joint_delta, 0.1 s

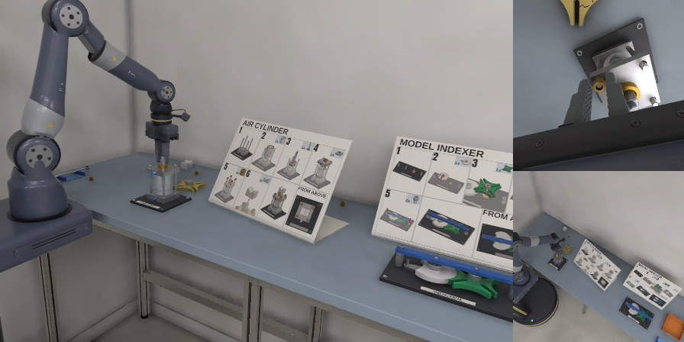R joints 19 22 99 0 59 168, 420 -123 129, 0 0 -100, -12 -99 0, 20. Torso joints 501. Base. Camera -584 -1074 523, 82 48 -30, 52 -85 5

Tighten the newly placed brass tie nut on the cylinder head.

R500501500499500328500 B500500500
